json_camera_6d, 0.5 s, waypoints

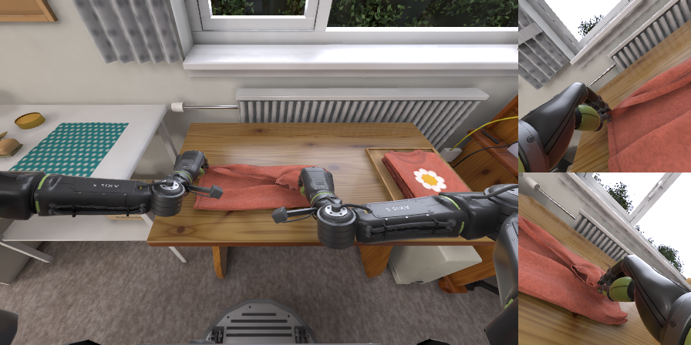R 129 42 581, 1 23 97, 1 -97 23, 0, tips 15 44 125, 22 55 127, 3 48 126, -12 47 122, -27 49 109. L -179 -10 647, 2 19 98, -4 98 -19, 0, tips 15 -42 124, 21 -55 127, 5 -51 127, -12 -46 122, -28 -49 109. Base. Head 0 49. Camera 512, 0 -66 -75
{"right": {"position": [0.129, 0.042, 0.581], "rotation": [-1.000, -0.005, 0.010, 0.007, -0.973, 0.232], "gripper": 0.000, "thumb": [0.015, 0.044, 0.125], "index": [0.022, 0.055, 0.127], "middle": [0.003, 0.048, 0.126], "ring": [-0.012, 0.047, 0.122], "little": [-0.027, 0.049, 0.109]}, "left": {"position": [-0.179, -0.010, 0.647], "rotation": [0.999, 0.033, -0.025, -0.038, 0.982, -0.187], "gripper": 0.000, "thumb": [0.015, -0.042, 0.124], "index": [0.021, -0.055, 0.127], "middle": [0.005, -0.051, 0.127], "ring": [-0.012, -0.046, 0.122], "little": [-0.028, -0.049, 0.109]}, "base": [0.000, 0.000, 0.000], "head": [-0.002, 0.851]}

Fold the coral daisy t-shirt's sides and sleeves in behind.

{"right": {"position": [0.130, 0.048, 0.584], "rotation": [-1.000, -0.005, 0.011, 0.007, -0.974, 0.227], "gripper": 0.000, "thumb": [0.021, 0.086, 0.099], "index": [0.018, 0.028, 0.113], "middle": [0.006, 0.035, 0.118], "ring": [-0.012, 0.048, 0.122], "little": [-0.028, 0.050, 0.109]}, "left": {"position": [-0.179, -0.007, 0.646], "rotation": [0.999, 0.033, -0.025, -0.037, 0.982, -0.188], "gripper": 0.000, "thumb": [0.021, -0.083, 0.098], "index": [0.019, -0.028, 0.113], "middle": [0.005, -0.037, 0.119], "ring": [-0.012, -0.046, 0.122], "little": [-0.028, -0.049, 0.109]}, "base": [0.000, 0.000, 0.000], "head": [-0.002, 0.851]}
